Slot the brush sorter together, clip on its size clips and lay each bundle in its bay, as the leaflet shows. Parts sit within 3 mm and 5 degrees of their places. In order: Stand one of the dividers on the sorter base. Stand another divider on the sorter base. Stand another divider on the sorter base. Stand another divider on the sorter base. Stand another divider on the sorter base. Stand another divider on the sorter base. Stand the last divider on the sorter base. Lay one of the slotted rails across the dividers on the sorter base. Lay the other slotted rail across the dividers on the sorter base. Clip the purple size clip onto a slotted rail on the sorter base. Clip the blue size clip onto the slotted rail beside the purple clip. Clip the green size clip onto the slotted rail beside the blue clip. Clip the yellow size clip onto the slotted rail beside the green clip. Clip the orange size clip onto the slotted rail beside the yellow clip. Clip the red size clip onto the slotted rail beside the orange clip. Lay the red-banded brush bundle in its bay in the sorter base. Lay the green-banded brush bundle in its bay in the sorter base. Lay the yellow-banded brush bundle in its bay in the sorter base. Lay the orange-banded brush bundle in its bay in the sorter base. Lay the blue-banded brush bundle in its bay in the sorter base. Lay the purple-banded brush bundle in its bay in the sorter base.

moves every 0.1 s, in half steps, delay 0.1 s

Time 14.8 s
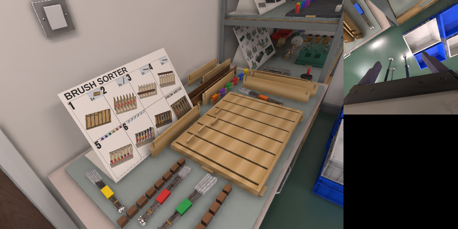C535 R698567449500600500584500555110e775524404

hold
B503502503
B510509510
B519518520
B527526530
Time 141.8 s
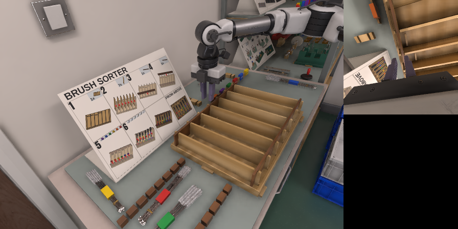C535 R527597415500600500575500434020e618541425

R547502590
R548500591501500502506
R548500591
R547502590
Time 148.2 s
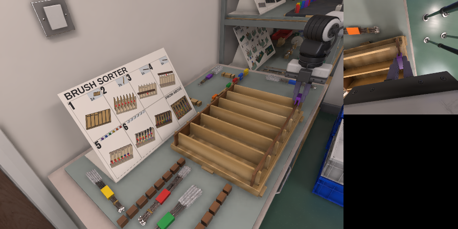C535 R602599398500600500575500434012e688538424

R500508500
R500508500
R500510500
R500512500
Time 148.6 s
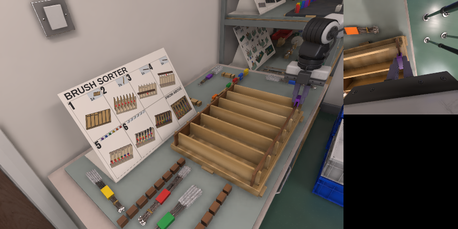C535 R601601398500600500575500434012e688538424

R500512500
R500512500
R500514500
R500512500
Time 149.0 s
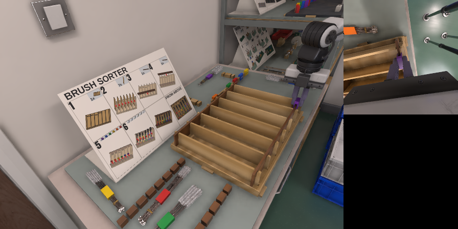C535 R601604398500600500575500434012e688540424

R500510500
R500508500
R500506500
R498504501
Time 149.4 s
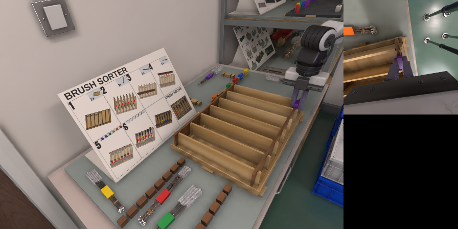C535 R601606398500600500575500434012e688541424

hold
hold
R500502500500500500509
R500500500
R500498500
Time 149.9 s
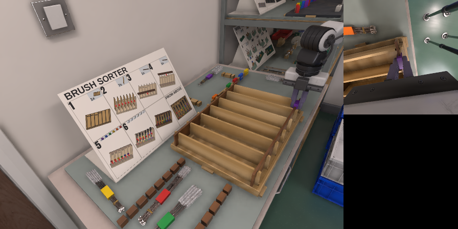C535 R601606398500600500575500434012e687541425

R500496500
R500494500
R500494500
hold
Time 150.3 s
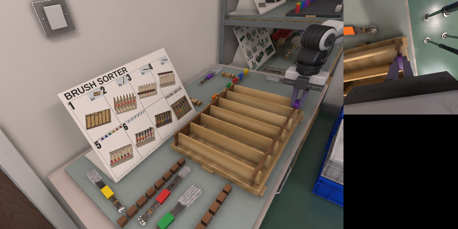C535 R601605398500600500575500434013e688540424

R500496500
hold
hold
hold
